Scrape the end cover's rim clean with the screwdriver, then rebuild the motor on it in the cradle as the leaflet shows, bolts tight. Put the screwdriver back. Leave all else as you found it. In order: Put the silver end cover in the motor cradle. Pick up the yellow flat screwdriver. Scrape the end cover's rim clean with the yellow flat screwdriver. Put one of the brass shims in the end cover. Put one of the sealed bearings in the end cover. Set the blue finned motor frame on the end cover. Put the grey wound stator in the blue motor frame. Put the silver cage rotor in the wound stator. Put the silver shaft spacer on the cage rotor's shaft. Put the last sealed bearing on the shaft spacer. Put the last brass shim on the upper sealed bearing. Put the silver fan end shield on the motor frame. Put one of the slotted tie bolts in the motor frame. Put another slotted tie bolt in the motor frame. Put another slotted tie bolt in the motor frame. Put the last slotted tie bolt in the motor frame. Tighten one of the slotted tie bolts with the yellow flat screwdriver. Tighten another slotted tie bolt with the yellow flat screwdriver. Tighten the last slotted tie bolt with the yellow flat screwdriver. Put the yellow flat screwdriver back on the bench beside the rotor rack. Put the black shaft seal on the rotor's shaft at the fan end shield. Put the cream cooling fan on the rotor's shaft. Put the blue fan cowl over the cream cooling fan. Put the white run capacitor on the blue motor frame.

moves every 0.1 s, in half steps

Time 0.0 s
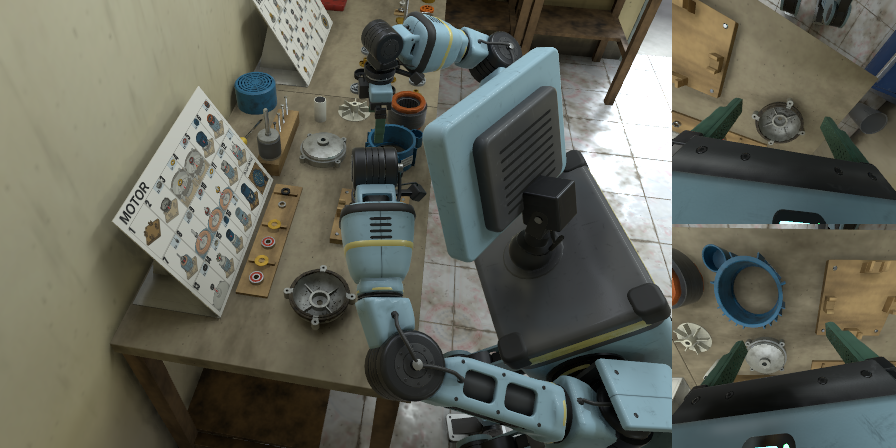C548 R526690509500600500507500400110e595658533 L516691411500600500507500400110e527670342

hold
R500496500 L500496500
R500486500e500488500 L500486500e503486501
R502474499e503476501 L502474499e506472500
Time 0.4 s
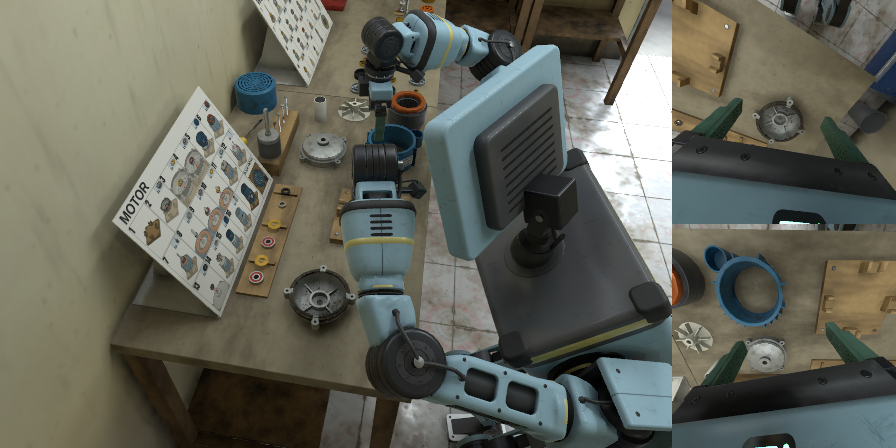C548 R526687509500600500507500400110e595657533 L516689411499600500507500400110e527669342

R503464501e504464500 L502464499e506462500
R501454502e504456499 L500454500e509458501
R500446500501500502500e502450495 L500446500501500502500e510450504
R499452498e503454497 L500452500e510454503
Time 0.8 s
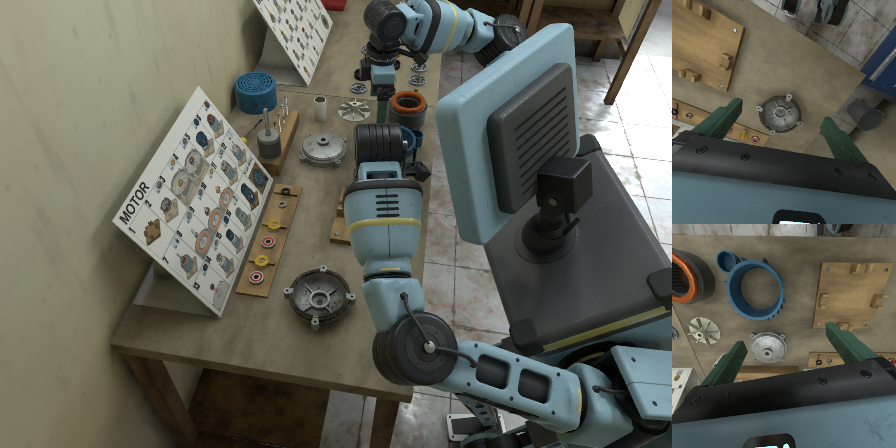C548 R526677509499600500507500400110e595648532 L517678411499600500507500400110e529659343

R500458500e503456497 L500458500e507458501
R500462500e503458497 L500462500e507460501
R500464500e501460497 L500462500e507462501
R500464500e502462499 L500464500e505462502
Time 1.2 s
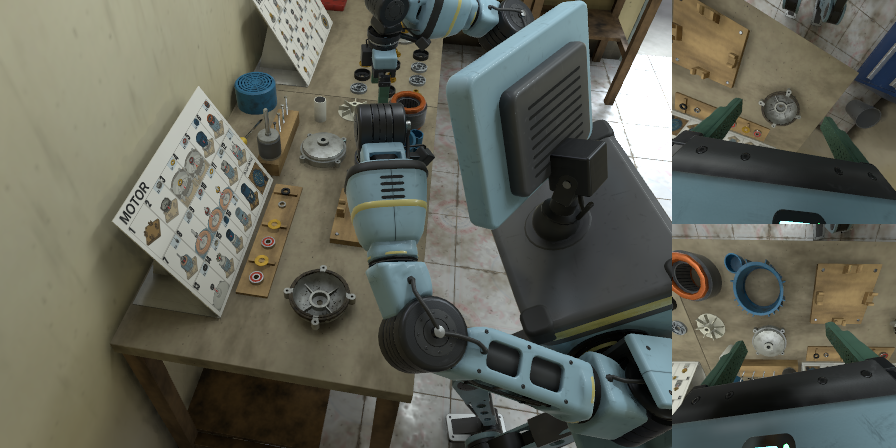C548 R526668509499600500507500400110e596638532 L517669411499600500507500400110e531650343

R500462500e502460499 L500462500e507460501
R500460500e501458497 L500460500e507458501
R500458500e501458497 L500460500e507458501
R500460500e502458499 L500460500e507460501
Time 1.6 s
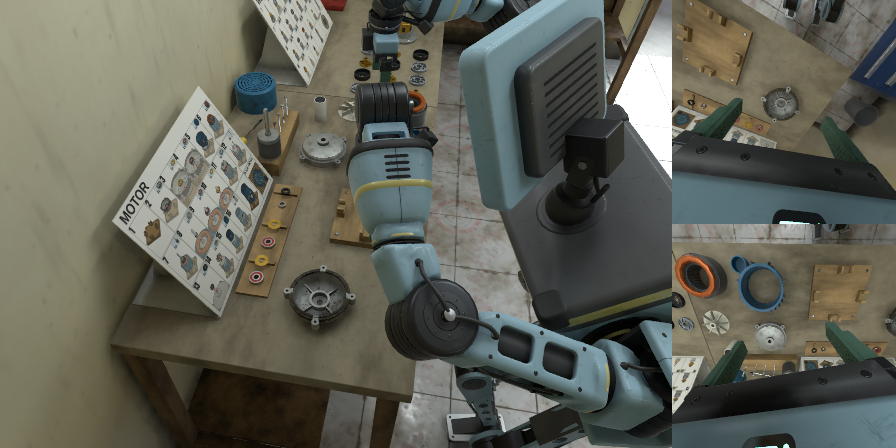C548 R526659509499600500507500400110e596629531 L517660411499600500507500400110e532641343

R500460500e504456499 L500460500e507458501
R500460500e503454497 L500460500e509456501
R500462500e503456497 L500462500e509458501
R500464500e502458499 L500464500e509462501
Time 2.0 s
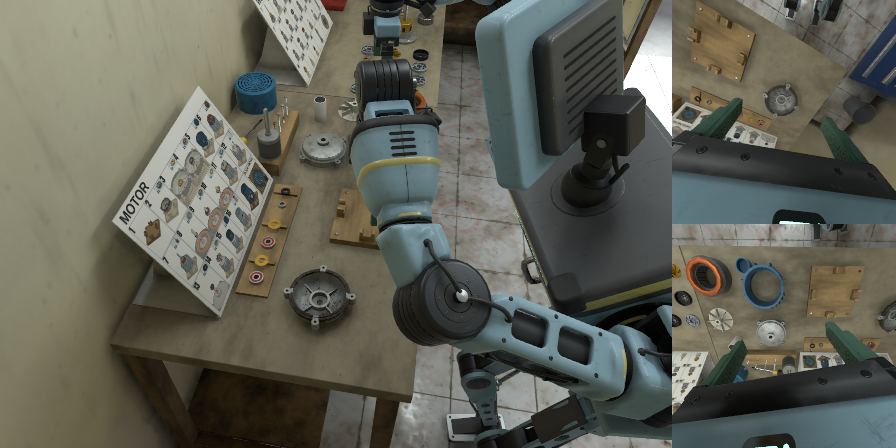C548 R526650509499600500507500400110e597619531 L517652411499600500506500400110e534632343

R497470499e501460502 L498472501e506464500
R497482499499500498500e501466502 L497484499499500498500e506472498
R498496501 L497496499
L498502501
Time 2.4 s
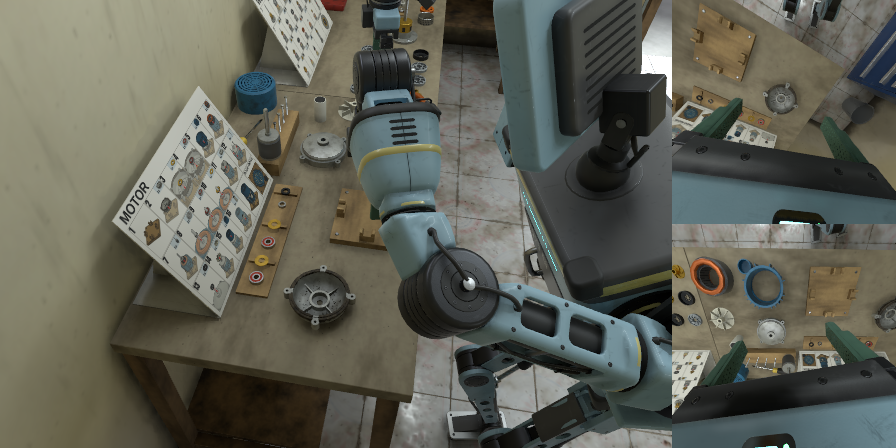C548 R526648509500600500507500400110e597612531 L516649411500600500507500400110e535626343

R500500500
hold
hold
hold
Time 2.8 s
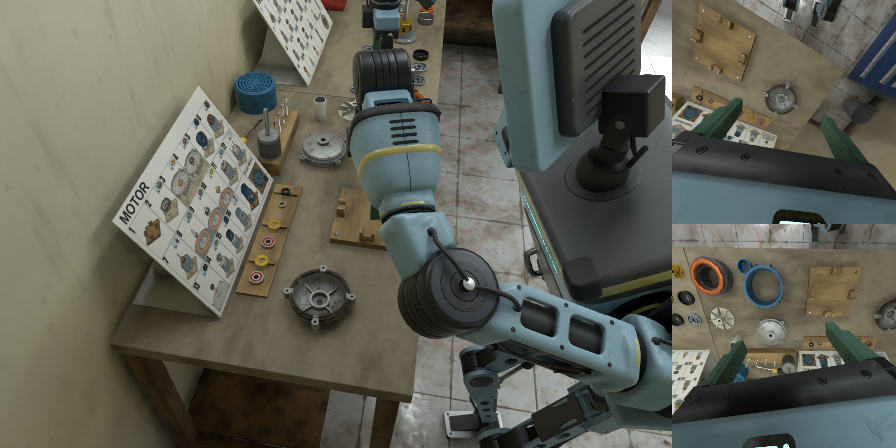C548 R526648509500600500507500400110e597612531 L516649411500600500507500400110e535626343

B501497500
B504491501
B506485502
B509479502
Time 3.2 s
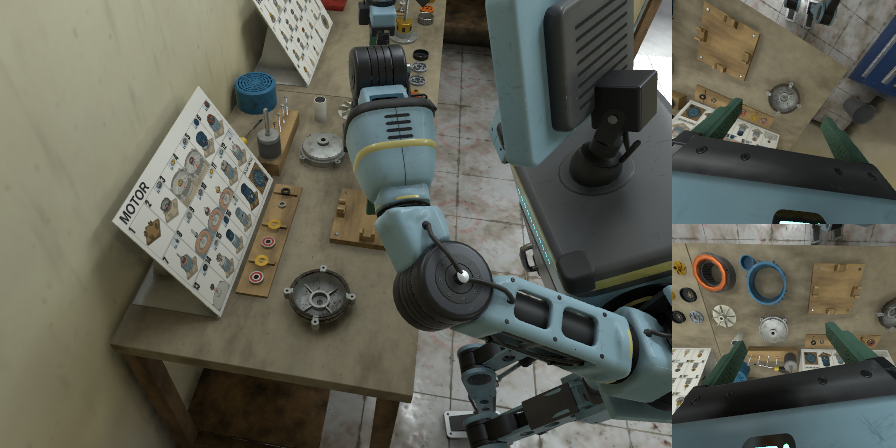C548 R523647513500600500507500400110e595612534 L514649415499600500507500400110e534626346

B511474502
B513470503
B513467503
B514466503
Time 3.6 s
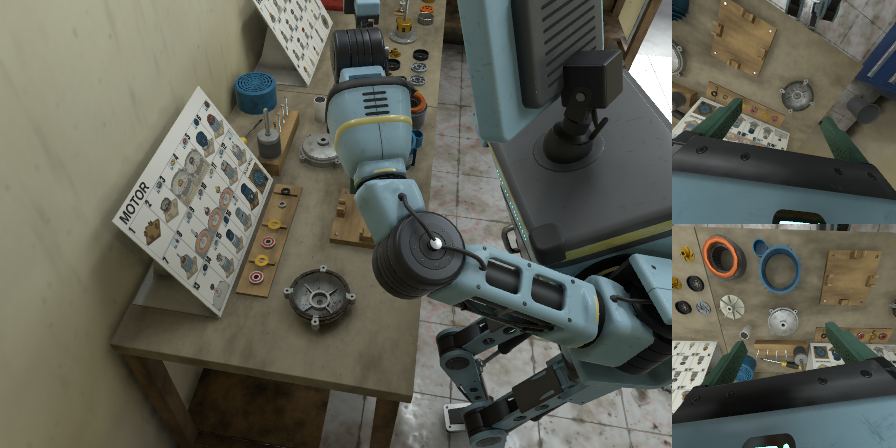C548 R515647525500600500508500400110e587612546 L507649427499600500508500400110e528626358

B514467503
B514468503
B512470503
B511474503
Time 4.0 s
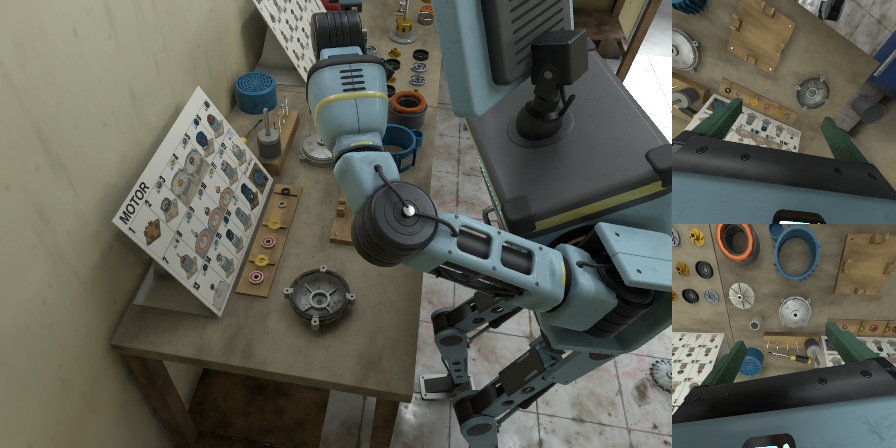C548 R507648538500600500509499400110e579612560 L500649440500600500509500400110e521626371

B509479502
B506485501
B503491501
hold
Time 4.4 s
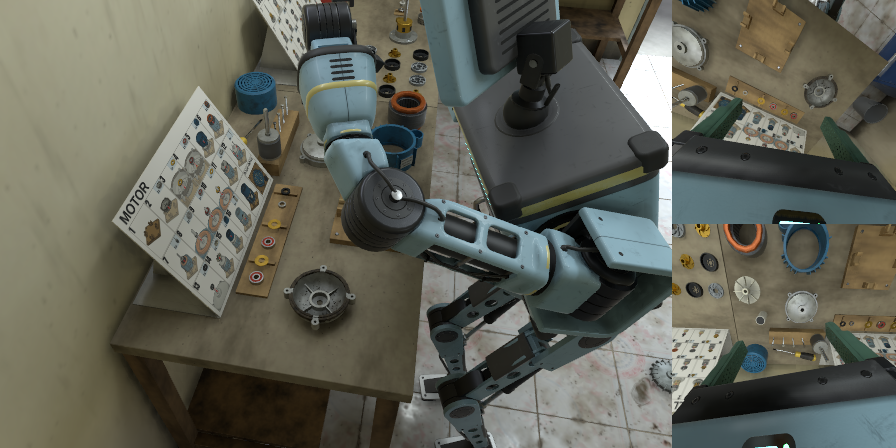C548 R504648543500600499509499400110e575612567 L497649445500600500509500400110e518626377

hold
hold
hold
hold
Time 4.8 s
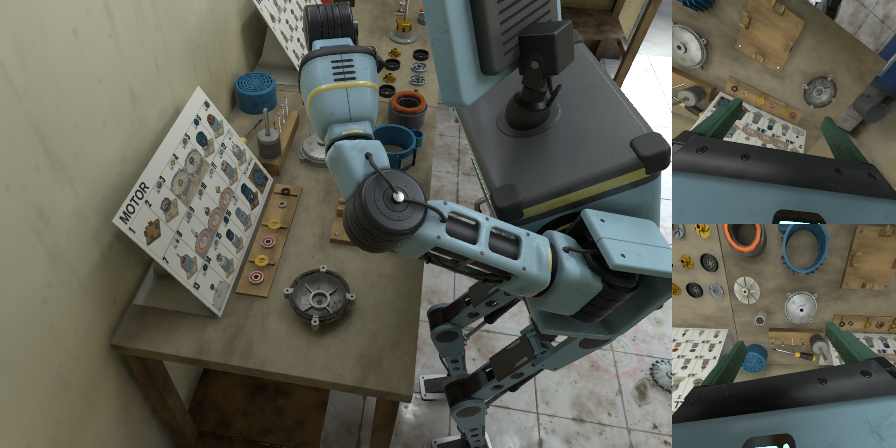C548 R504647543500600500509500400110e575612566 L498649444499600500509500400110e518626377

hold
hold
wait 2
L501500502
L503500503504500499500
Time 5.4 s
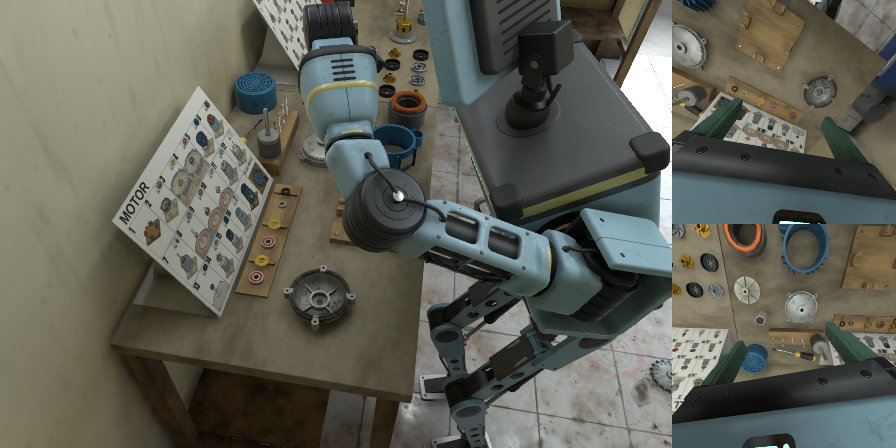C548 R504647543500600500509500400110e575612567 L498649445499600500509500400110e518626377

L505500507506502498500
L508500510507502497500e501494493
L512498514511502496500e502492488
L516496517514502492500e501496487
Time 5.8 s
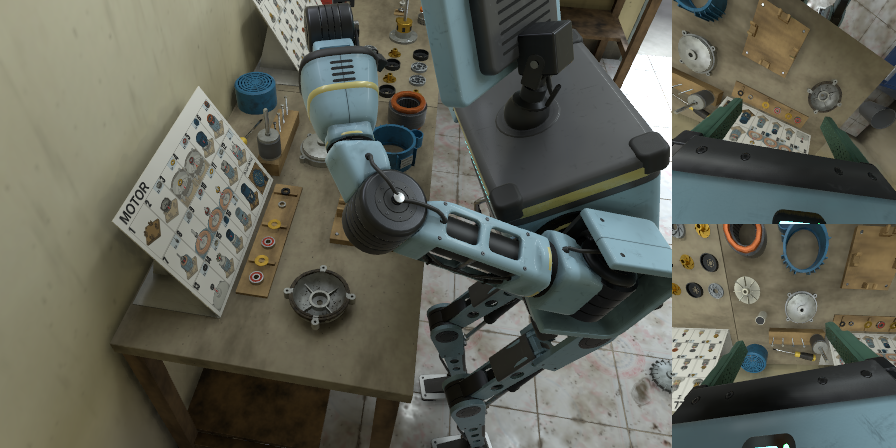C548 R504648543500600500509500400110e575612567 L499649447502600506508506400110e518626376

L517496521516502491500e501492491
L520494524518502491500e501494487
L526490526522502489500e500494485
L529490529525502486500e501496480
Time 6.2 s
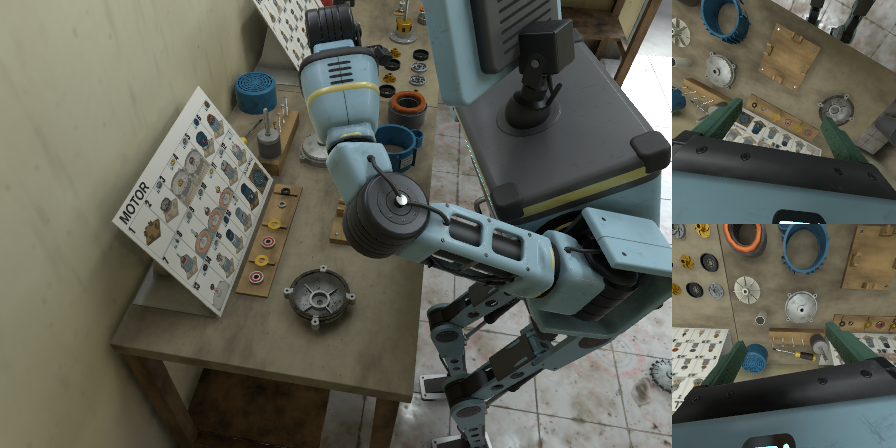C548 R504647543500600500509500400110e575612567 L504647452509598520507519402110e518625373

L532484530526502483500e503492480
L534478532527500483500e504490477
L539474532529498482500e502492478
L539470532532496477500e502494473
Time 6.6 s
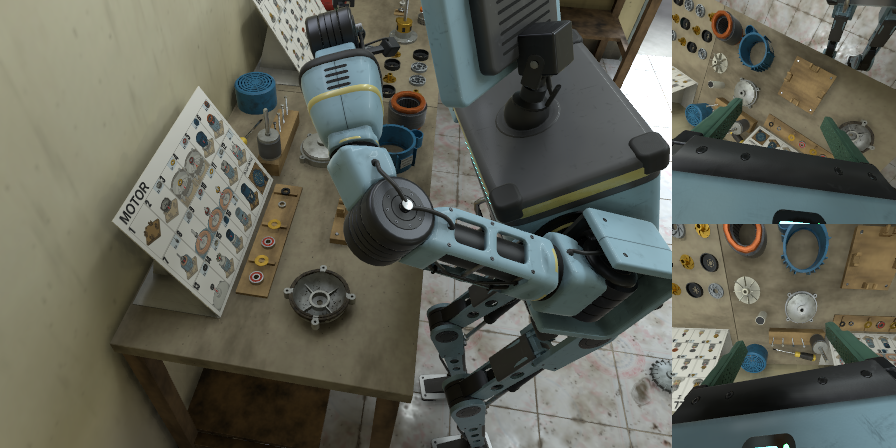C548 R504647543500600500509500400110e575613567 L512643459521590539511538408110e519623368

L539462534533494474500e504492473
L539454532533492474500e505492470
L538448530534490471500e507488469
L533442528534486467500e506492467
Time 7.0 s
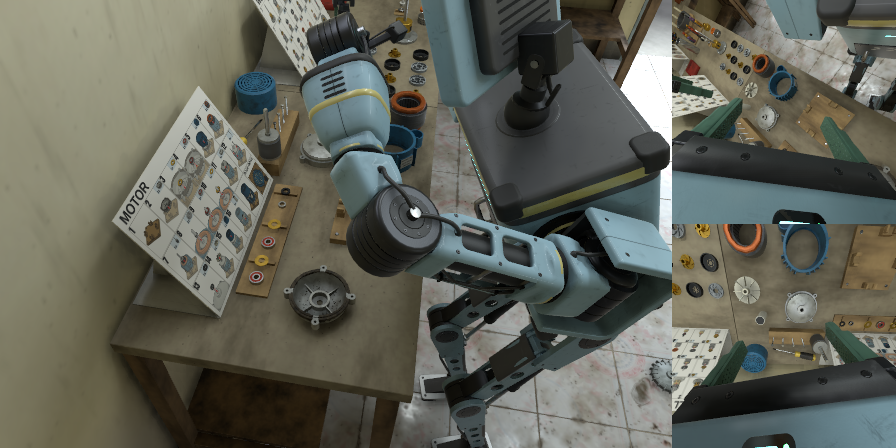C548 R504647543500600500509500400110e575612567 L520633467534571561525556421110e520620362

L526436526535484464500e506494467
L518430523535482462500e508492467
L509426518534478461500e510492461
L499426513533474459500e512490461
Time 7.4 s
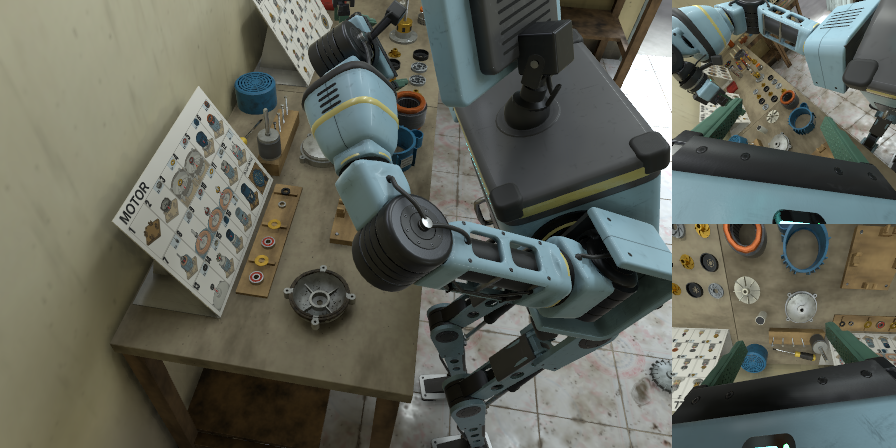C548 R504647543500600500509500400110e575612567 L524618472540541582553563443110e522618355

L486426508532470457500e512492461
L470428501531466453500e513492462
L457432496528464452500e513494462
L444442488526460451500e515494462
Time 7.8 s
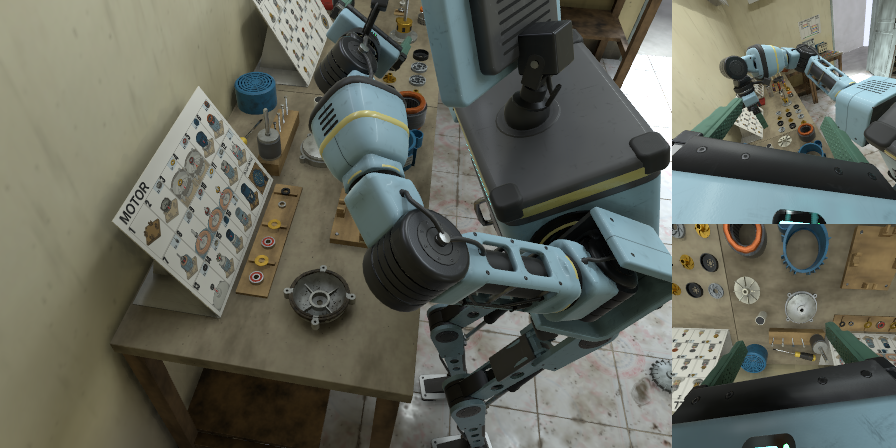C548 R504647543500600500509500400110e575612567 L518603472525509596583549474110e525616347

L431452478523458450500e517494461
L416464469520454449500e517496461
L407476457520452447500e519494462
L399492446517450446500
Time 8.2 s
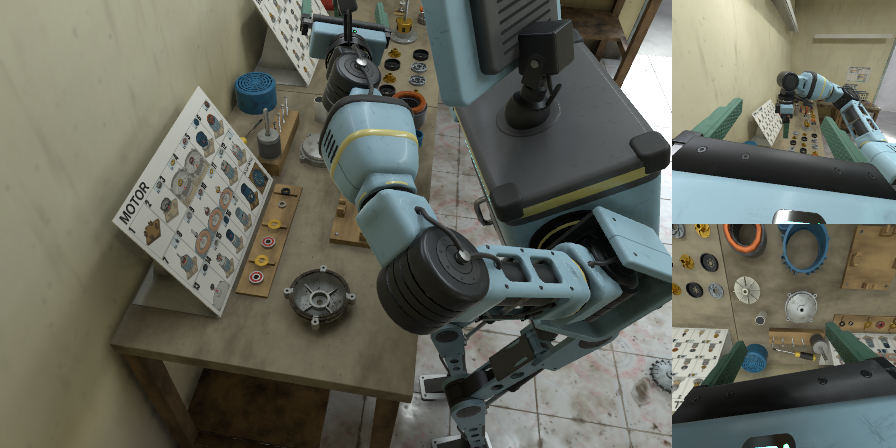C548 R504647543500600500509500400110e575612567 L501595465490489599598513511110e529614338

L393508433514446445500
L394518418512444444500
L397534403511444442500e524498458
L405546392509444442500e520508460
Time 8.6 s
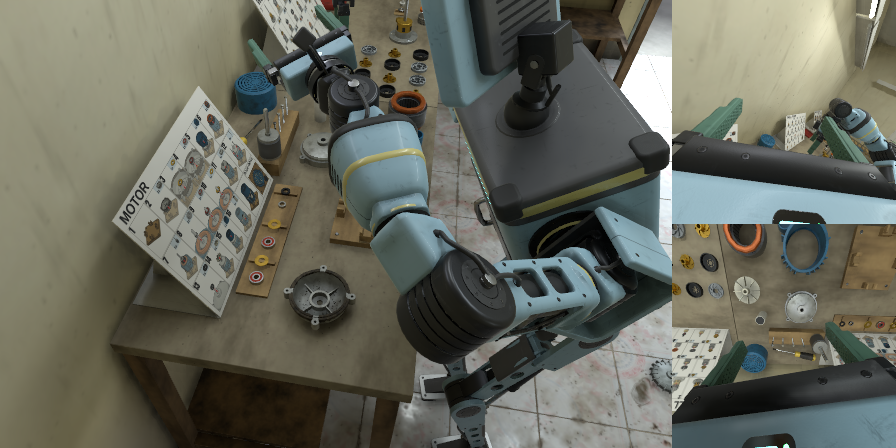C548 R504647543500600500509500400110e575612567 L478599447447493584582470549110e534614329

L414560382507444443500e522510459
L425568373507444443500e525508460
L443572368507446443500e525508460
L462580367507448441500e526510462
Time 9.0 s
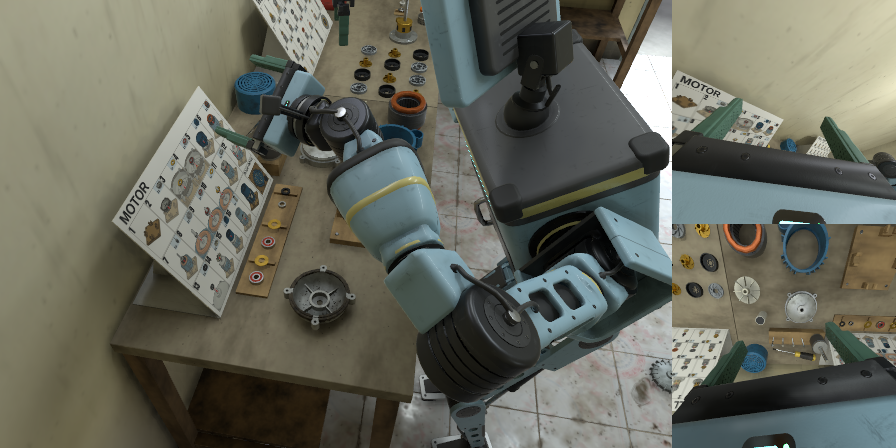C548 R504647543500600500509500400110e575612567 L463614419419519556535439571110e539617320

L480584368505450442500e526510464
L498586371504454445500e526514464
L516582379502456445500e527512465
L530582387502460445500e524516469
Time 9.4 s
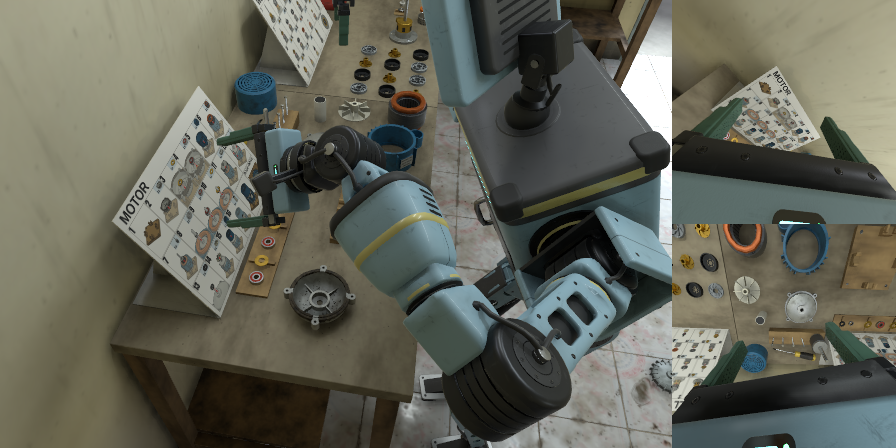C548 R504647543500600500509500400110e575612567 L462632391420553528481433572110e546620312

L543574397501464448500
L553566407501468450500
L560560418500470451500
L565552426498474453500
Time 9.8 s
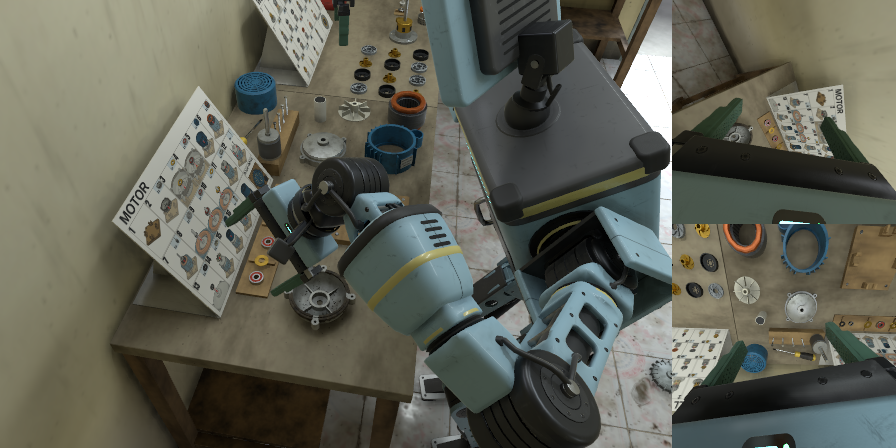C548 R504647543500600500509500400110e575612567 L474647371441580511440448561110e551624305

L566544435497478456500
L568538443499482460500
L566530450500484463500
L563524458499486466500
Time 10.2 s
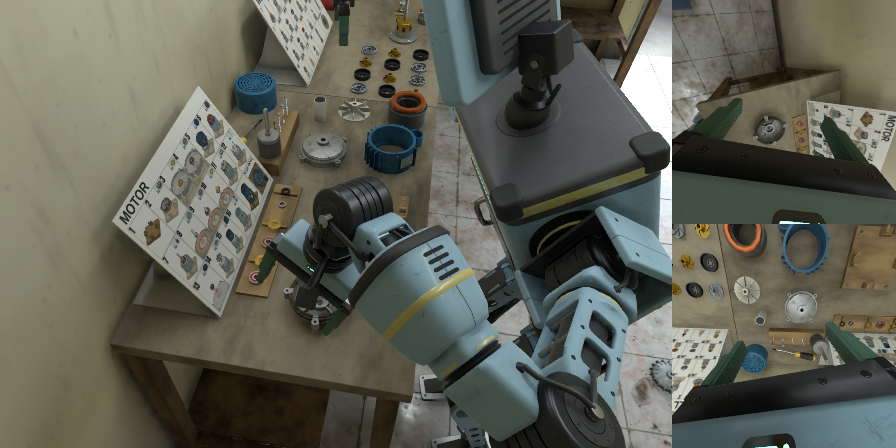C548 R504647543500600500509500400110e575612567 L489656358467594504419470550110e557626301

L557518464498488468500
L552512468497490471500
L547508472499494475500
L540506477498496479500
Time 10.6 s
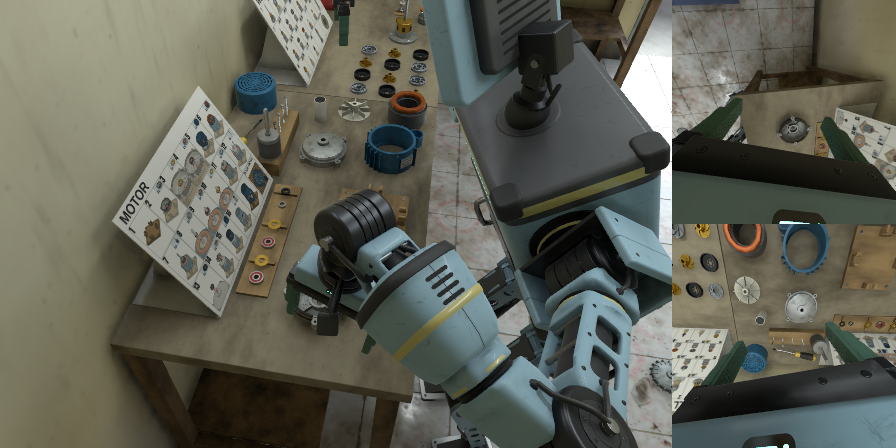C548 R504647543500600500509500400110e575612567 L502659351489599501411489544110e560628298

L534506482500496483500
L527504487499496487500
L518502491499498492500
L510500494500498494500
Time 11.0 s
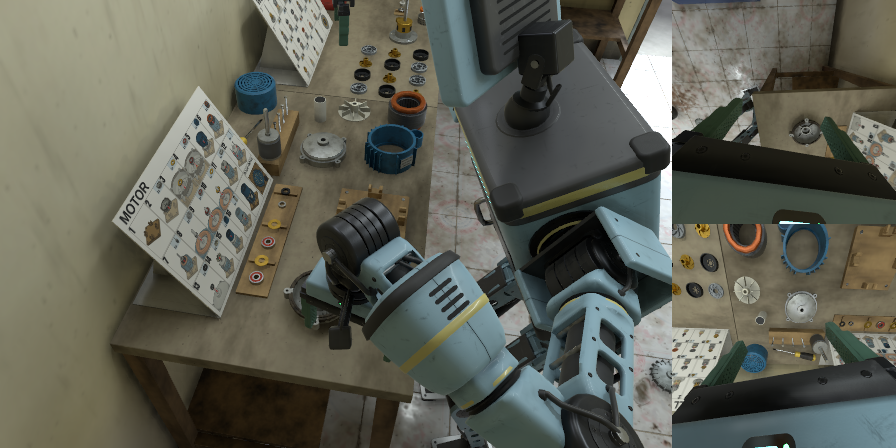C548 R504647543500600500509500400110e575612567 L508660347498600501409498542110e562629297

hold
hold
hold
hold
R501500502
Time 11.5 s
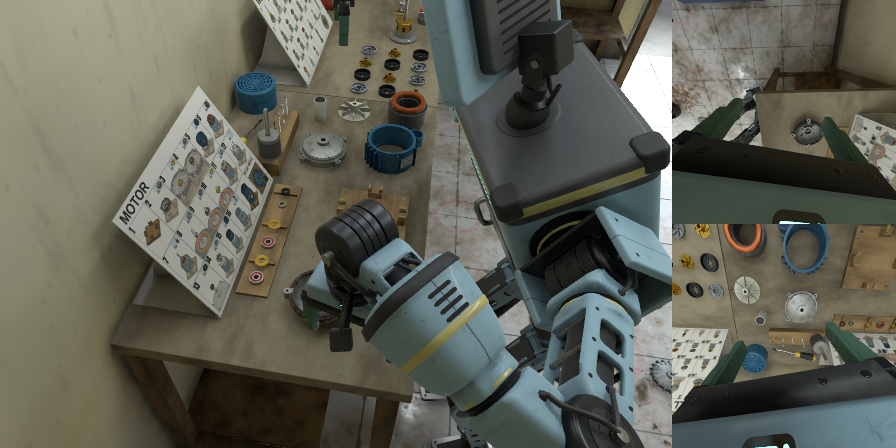C548 R504647543500600500509500400110e575612567 L508660347500600501409500542110e562629297

R501502504498502501500
R503502507498504501500
R506502510496506501500
R507504512496508501500e514510507
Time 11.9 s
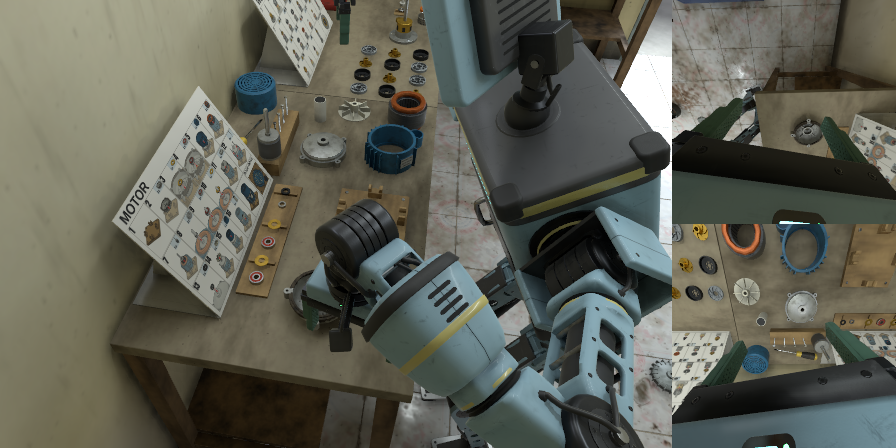C548 R505648545499600497506497400110e576614568 L508660347500600501409500542110e562629297

R508504514496508501500e516510507
R508504514494510502500e516514509
R509508516493510503500e517520510
R509510516493510503500
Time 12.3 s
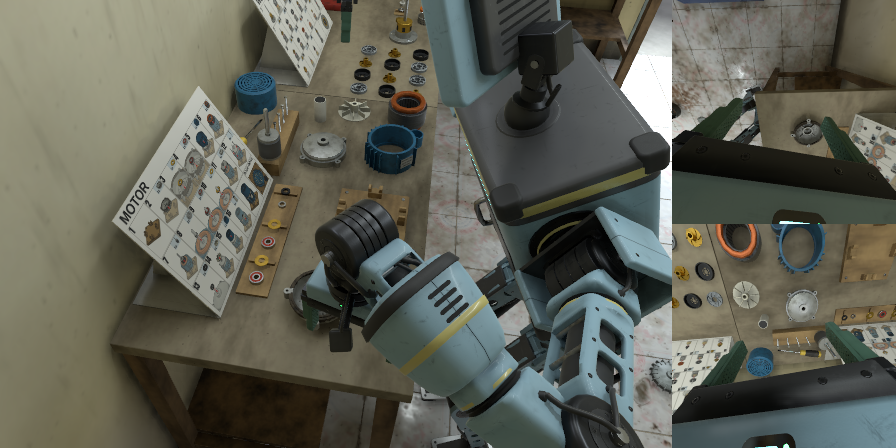C548 R507649548497600493499493400110e579618570 L508660347500600501409500542110e562629297

R509512516493512503500
R509512516491512504500
R508516514490512502500e516530513
R506518510490512502500
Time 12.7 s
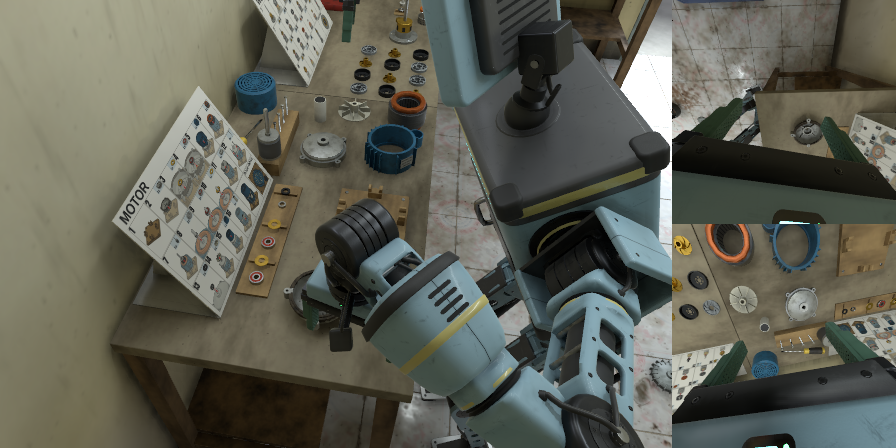C548 R509652551494599486489485402110e582625573 L508660347500600501409500542110e562629297

R505520507490512502500
R502522506487510501500e503540512
R499524503487508501500e498544512
R496524500487508501500e496544510
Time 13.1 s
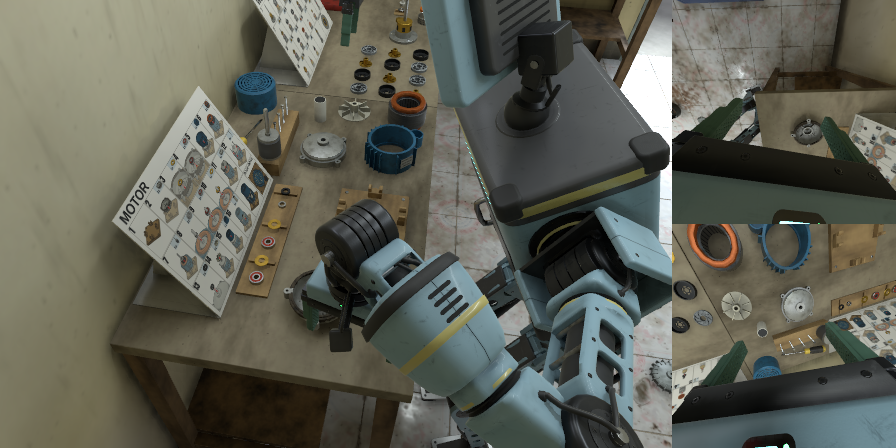C548 R509657552491597477482476405110e584633575 L508660347500600501409500542110e562629297

R493524494489506500500e493542509
R488526487489504500500e486540508
R484526483488504498500e481538506
R481522480490502497500e474538504
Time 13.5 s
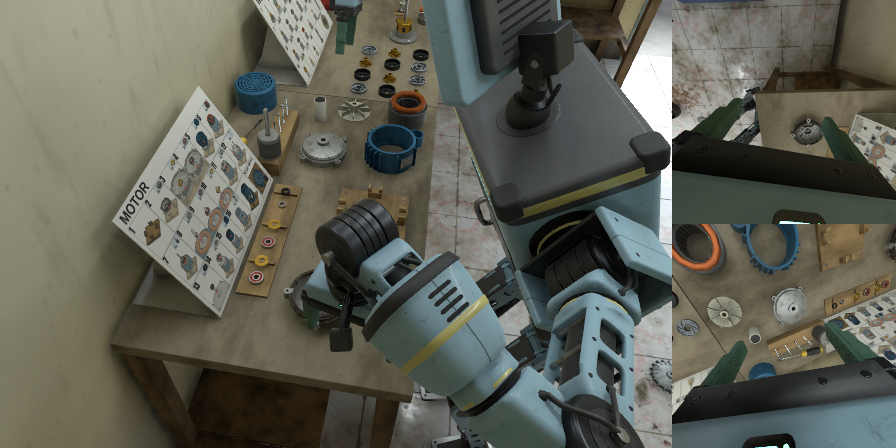C548 R506663549491595469479468408110e581642577 L508660347500600501409500542110e562629297

R480520476493500499500e471536503
R478516472493500499500e468530502
R477514468495498498500e465524499
R475510465497498499500
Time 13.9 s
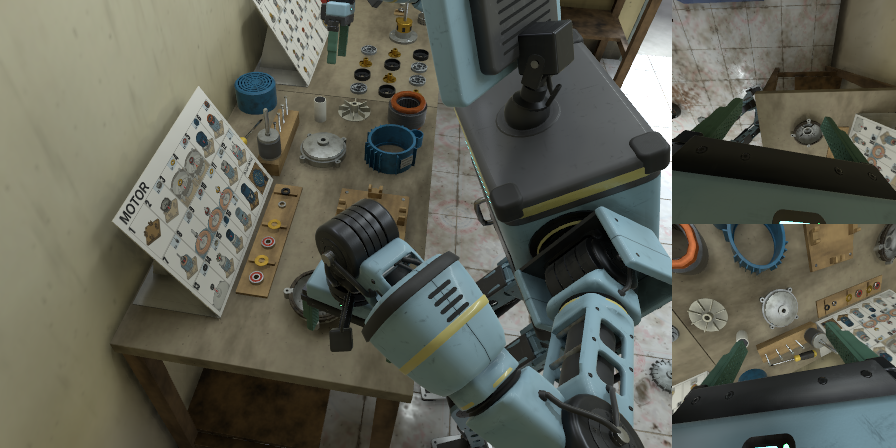C548 R501666543492593465479464409110e573649577 L508660347500600500409500542110e562629297

R474510463497496499500
R474508461499494498500e458510493 Le501500502
R474506463504494499500e458500491 Le501500502
R474504463506494498500e458496491
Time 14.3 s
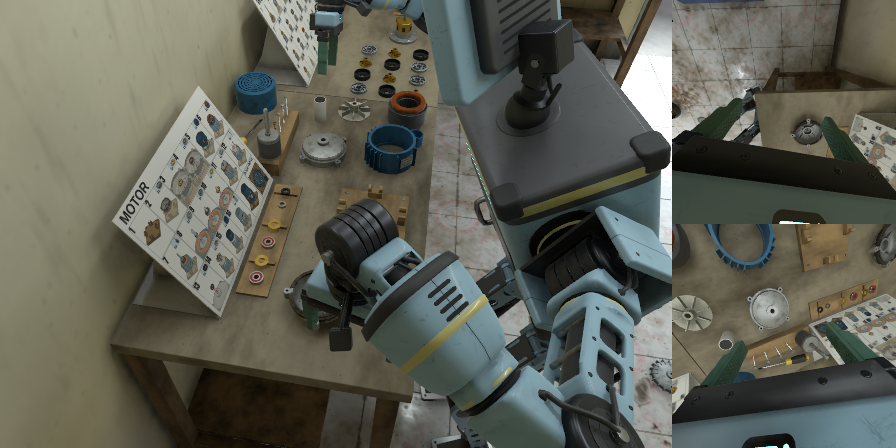C548 R496668534495594466482465408110e564651575 L508660347500600500409500542110e562629297

R475508465507494497500e457494489
R476506467510492498500e462486487 Le496504501
R479506470510492498500e464482491
R481504473512494497500e465484488
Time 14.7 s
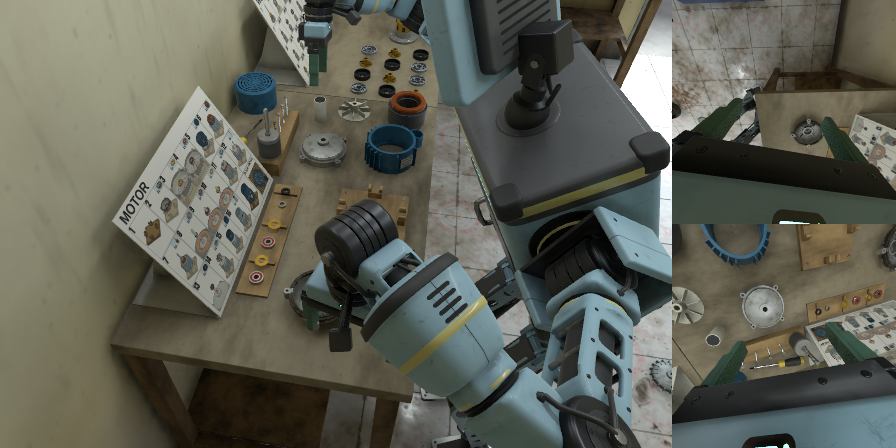C548 R491669527499596473487473405110e556648572 L508660347500600500409500542110e561630297

R483502479513494499500e471478486 Le500500500
R484502483513494499500e477476486
R486500486513496499500e478474487 Le500500500
R487500490514496499500e482476488
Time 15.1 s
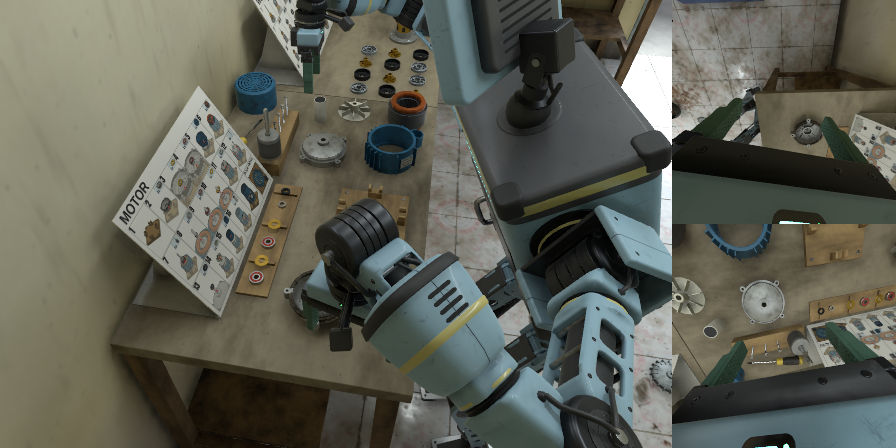C548 R487670523501598483490483402110e550643569 L508660347500600500409500542110e562629297

R491498493515498500500e485478489
R491496493513498501500e487478490
R492496497511498500500e489474489
R493496499511500500500
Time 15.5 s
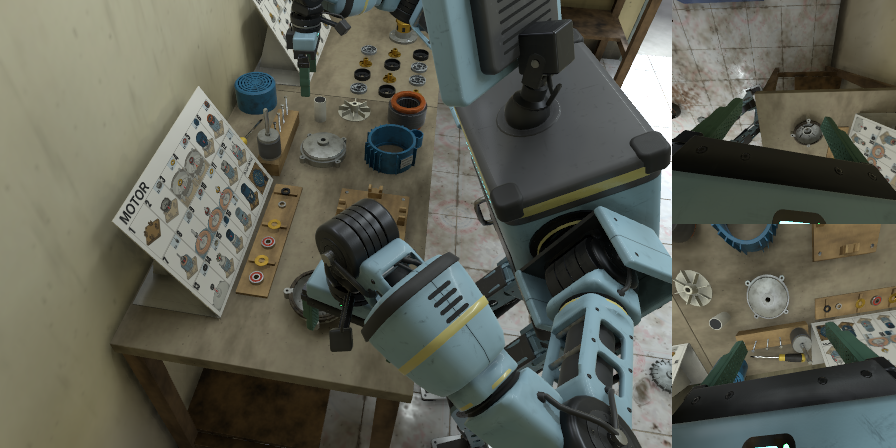C548 R485669522501600492492492401110e547638567 L508660347500600500409500542110e561630297

R494496500509500501500e493484492
R496496501509500501500
R496496501507500501500e498484494
R498496501504500500500e498484494
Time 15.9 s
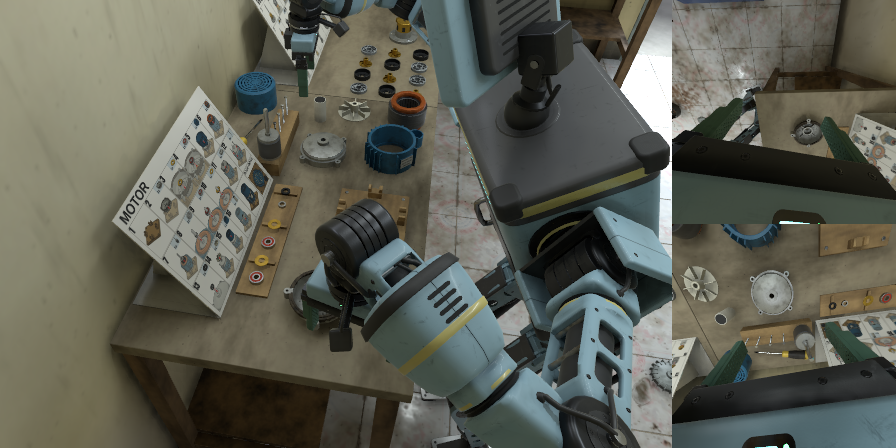C548 R484668523500600498492498400110e545634565 L508660347500600501409500542110e561630297

R498498501504500500500
hold
R500500500
hold
hold
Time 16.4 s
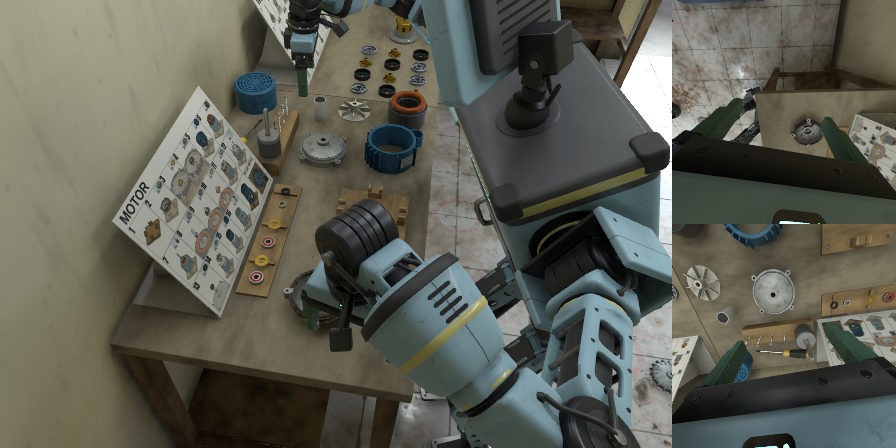C548 R484668523500600500492500400110e545633565 L508660347500600500409500542110e561630297

R500502496500500500460
R502510478500500500460
R505518453500500500460
R505526427500500500467
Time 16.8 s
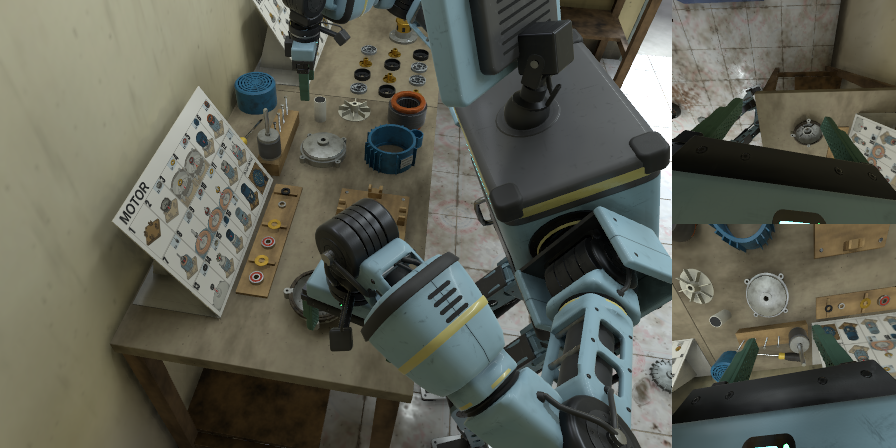C548 R485671515500600500492500400069e543633564 L508660347500600500409500542110e561630297

R506532407e463486472
R507536398e458480465
R508540396
R509542393
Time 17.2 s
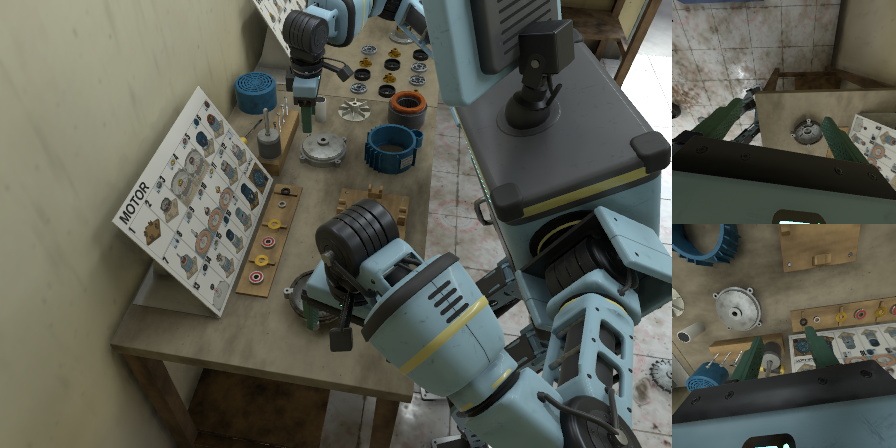C548 R487679493500600500492500400057e534630556 L508660347500600500409500542110e561630297

R509540393
R509540393e445490438
R509540393e447488433
R509540393e446494425
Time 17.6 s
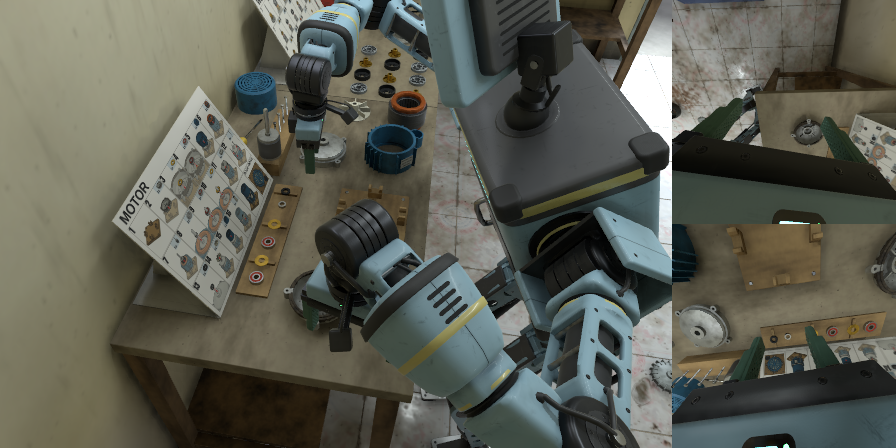C548 R489688469500600500492500400057e521628542 L508660347500600500409500542110e561630297

R509538393e446504418
R509540393e451506414
R507540394e455510410
R507542394e459516404
